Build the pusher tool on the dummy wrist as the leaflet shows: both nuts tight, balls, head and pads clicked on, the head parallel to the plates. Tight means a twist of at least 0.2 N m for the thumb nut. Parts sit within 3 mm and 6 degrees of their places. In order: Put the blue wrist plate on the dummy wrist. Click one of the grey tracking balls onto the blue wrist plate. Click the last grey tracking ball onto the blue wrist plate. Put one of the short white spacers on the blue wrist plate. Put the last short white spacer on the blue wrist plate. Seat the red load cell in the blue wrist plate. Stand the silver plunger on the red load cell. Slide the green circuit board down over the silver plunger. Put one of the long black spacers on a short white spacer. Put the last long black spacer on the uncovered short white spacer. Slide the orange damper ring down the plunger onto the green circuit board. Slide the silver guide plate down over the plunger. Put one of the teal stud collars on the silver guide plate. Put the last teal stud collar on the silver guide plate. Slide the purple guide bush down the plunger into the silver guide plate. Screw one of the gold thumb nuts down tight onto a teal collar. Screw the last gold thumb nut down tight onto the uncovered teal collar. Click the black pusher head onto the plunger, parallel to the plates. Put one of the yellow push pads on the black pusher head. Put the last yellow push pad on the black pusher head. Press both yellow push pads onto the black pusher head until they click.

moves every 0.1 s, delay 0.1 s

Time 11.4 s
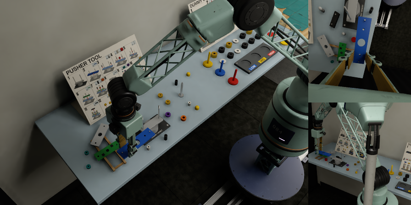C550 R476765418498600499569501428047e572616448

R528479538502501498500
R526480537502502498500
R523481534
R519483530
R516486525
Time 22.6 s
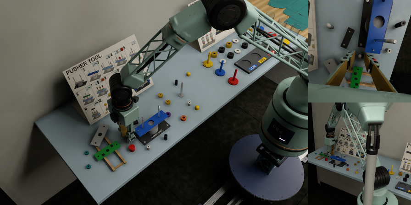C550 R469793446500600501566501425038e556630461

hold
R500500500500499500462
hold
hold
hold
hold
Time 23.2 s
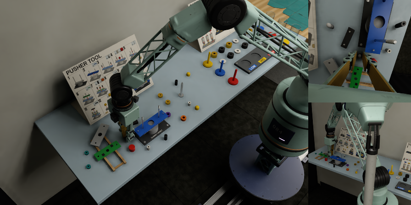C550 R469793446500600501567501426015e556630461

hold
hold
hold
R500494500
R500486500
R501473500
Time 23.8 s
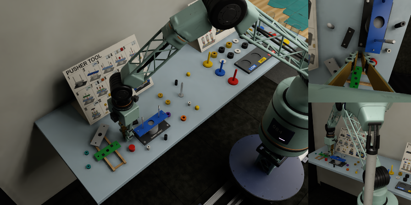C550 R469790446500600501567501426014e558629461

R503465501
R511465501
R520471501
R524478500
R523483500
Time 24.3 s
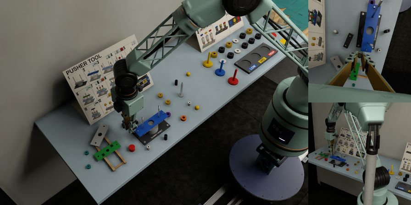C550 R477774446498600501567502426014e569616463

R519491499
R515496499
R508502499
R502504499
hold
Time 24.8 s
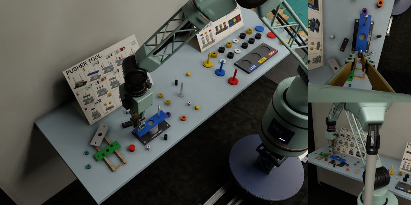C550 R483772446500600501567501426014e573612462

hold
R500500500
hold
hold
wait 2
R500504500
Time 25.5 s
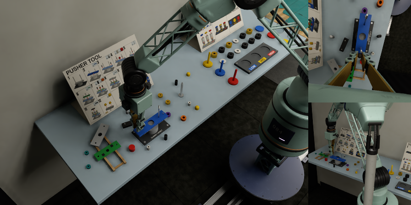C550 R483773446500600501567501426014e572613462

R500507500
R500509500
R500509500
R500508499
R500507499
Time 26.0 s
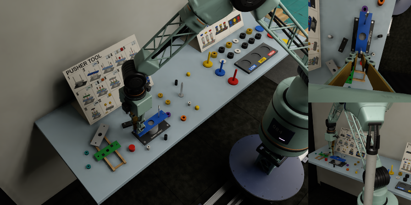C550 R483777445500600501567500426014e570615462

R500506500
R500506500
hold
hold
R500502500
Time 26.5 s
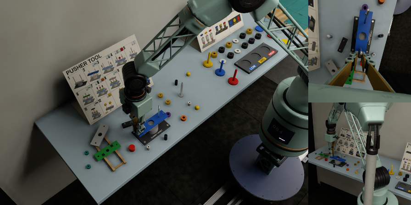C550 R483778445500600501567501426014e570615462

R500500500
R500498500
R501496500
hold
hold
hold
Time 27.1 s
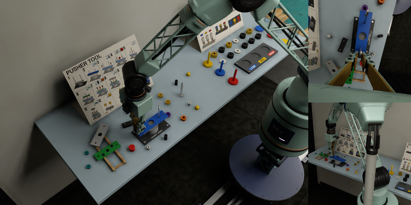C550 R483777445500600501567501426014e570615462

hold
hold
R500501500
R500502500
R500503500
R500504499
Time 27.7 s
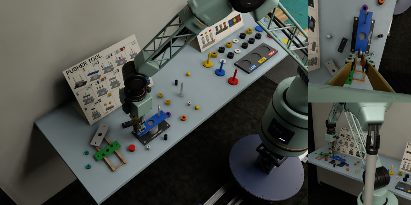C550 R483778445500600501567501426014e570615462

hold
hold
R500502500499500500515
hold
hold
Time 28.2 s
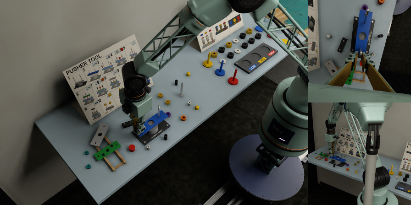C550 R483779445500600501567500426021e569616462

hold
R500500500
hold
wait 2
R499492500
R498481500
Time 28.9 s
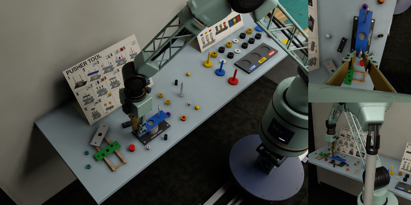C550 R483779445500600500567500426030e569616462

R498465499
R497455500
R496450506
R493456516500500499508
R487479530
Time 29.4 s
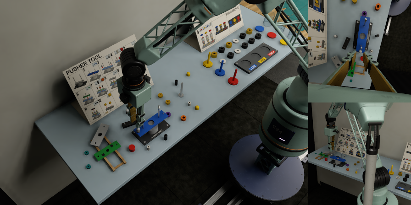C550 R482760446499600500567501426030e577608464

R482505542
R480524547
R482529546
R483530543
R484531540
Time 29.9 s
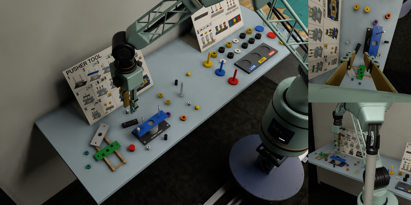C550 R472763468501600499567499426038e569614477

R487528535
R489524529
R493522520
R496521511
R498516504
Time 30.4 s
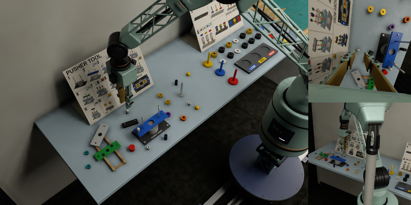C550 R467775483502600499567498426038e562622484

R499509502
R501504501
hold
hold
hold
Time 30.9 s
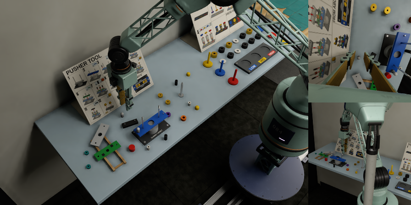C550 R467780484501600500567500426038e560624484

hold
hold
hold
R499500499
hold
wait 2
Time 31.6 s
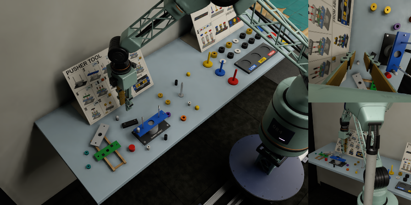C550 R466780484500600500567500426038e560624484

R500496500
R500494498
R496497495
R491504492
R484505486
R480501481
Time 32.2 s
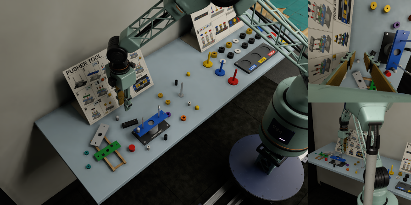C550 R464779481501600500567500426038e558626482

R479500482
R483500486
R489502491
R494501495
hold
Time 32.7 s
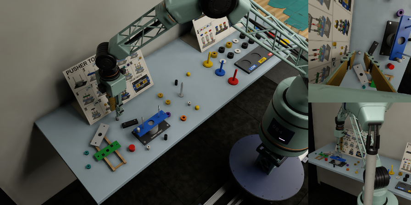C550 R455779474501600501567500426038e553632478

hold
R500500500
hold
hold
hold
R500506501500501500500
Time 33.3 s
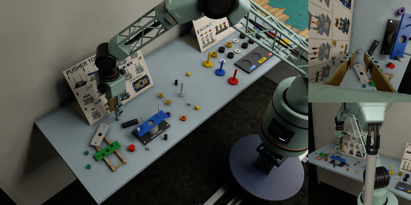C550 R455780473500600500567500426038e554632478

R501513501
R501521502
R501524501
R500523500
R500518499
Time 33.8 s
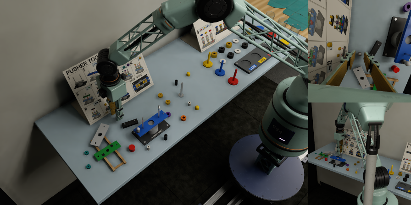C550 R455790474501600500566500425038e550637478

R500512499
R500507500
R500502500
R500500500
hold
hold
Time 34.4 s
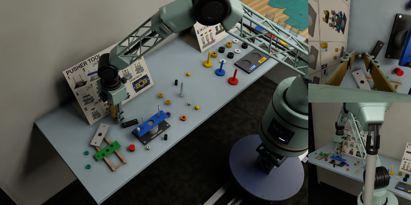C550 R455794474501600500566500425038e549638478

R500500500500500500462
hold
hold
hold
hold
hold
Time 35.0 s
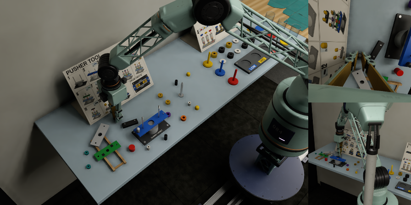C550 R455794474501600500566500425014e549638478

hold
hold
R500493500
R502484501
R508470501
R516461500
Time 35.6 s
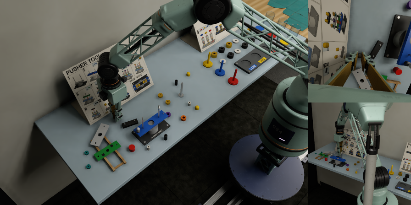C550 R456789474500600500566500425014e552633478

R528459499
R536465498
R543471498
R545472497
R545473498
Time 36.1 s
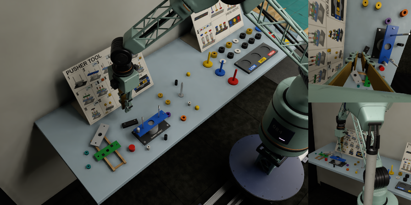C550 R471771473498600500566502425014e567616478

R543473499
R543473498
R545473496
R549478497
R549488499
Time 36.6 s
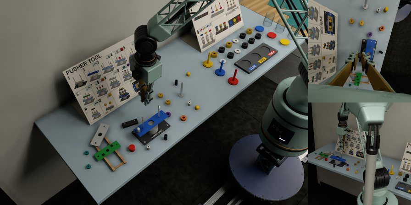C550 R497755472498600500566502425014e593595478

R539509499
R526528498
R512537499
R504534500
R501527501
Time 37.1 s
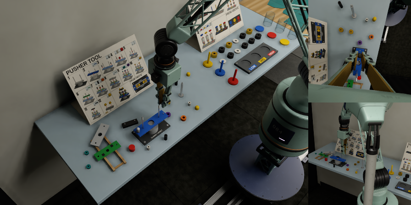C550 R512765472501600501566500425014e592595477

R501521500
R501512500
R500507500
hold
R500501500
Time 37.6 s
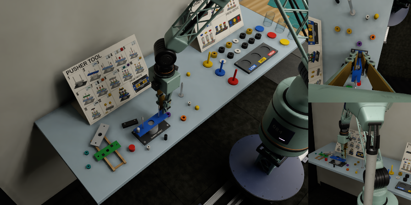C550 R513773472501600500566500425014e588598477

hold
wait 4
R500503500
R499507499
R499509499
R500508499
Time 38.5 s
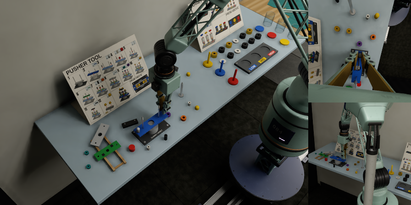C550 R512775471501600500566500425014e586599477

R501507500
R500508500
R500507500
R500505499
R500503499
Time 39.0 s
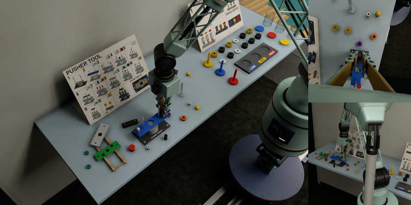C550 R513779471501600500566500425014e584601477

hold
hold
R500501499
R499499499
R499497499
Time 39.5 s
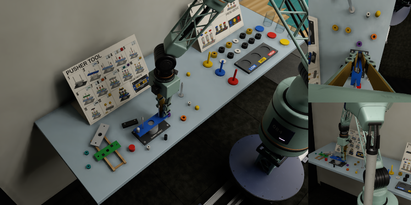C550 R513779471501600501566500425014e584601476

R499496499
R499496499
hold
hold
hold
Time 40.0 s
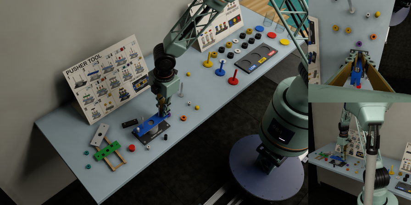C550 R513778471501600501566500425014e585601476

hold
R499500499
R499502499
R499504499
R499504499
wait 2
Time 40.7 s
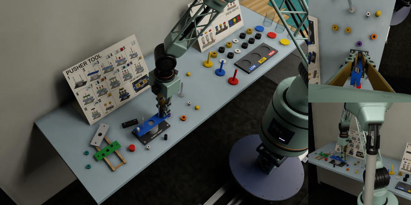C550 R513779471500600500566500425014e584601476

R499502499500500500515
hold
hold
hold
hold
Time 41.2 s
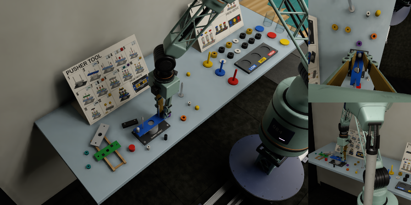C550 R512779471501600501566500425029e584601476

hold
R500492500
R500482501
R500467501
R498459500
R496454492500498500500
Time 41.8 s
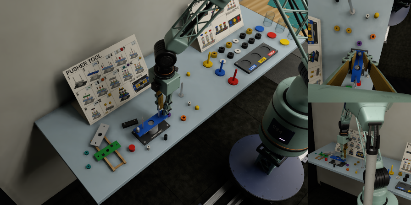C550 R512769471500600500566500425029e592595477

R493459481500495500509
R488474467500485499500
R483490458500475499500
R479505453500470499500
R479512453500469500500
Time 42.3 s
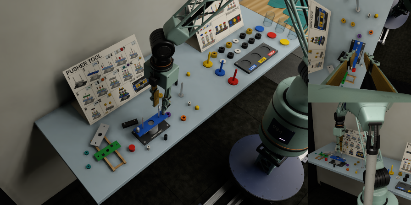C550 R506755456500600501584500446038e594594468

R479519454499469500500
R481523457499469500500
R484528464499470501500
R488532471498472501500
R493533482498476502500
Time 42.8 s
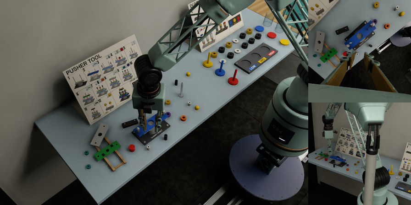C550 R497766434501600502600499500038e581606455

R496532491498479502500
R499528498498483502500
R499523501499487501500
R499515501499492501500
R499508500499495501500
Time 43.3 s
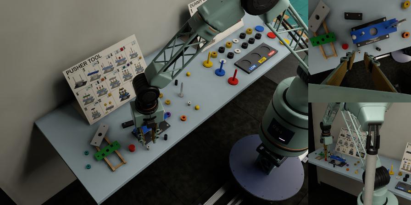C550 R495781431500600501595499532038e574613453

hold
hold
R500500500500500500500
hold
hold
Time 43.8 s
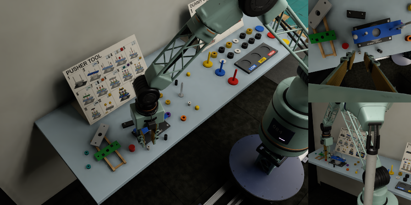C550 R495782431500600500594500535038e574613453

R501508500
R501517499
R501523499
R502521499
R501516499
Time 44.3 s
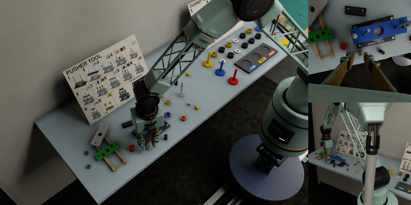C550 R495790431500600501594500535038e570617452

R500510498
R500504499
hold
hold
hold
R500500500500500500462
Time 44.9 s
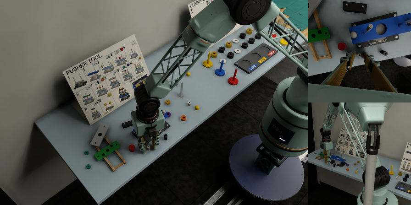C550 R495793430500600501594500535038e569619451

hold
hold
hold
hold
hold
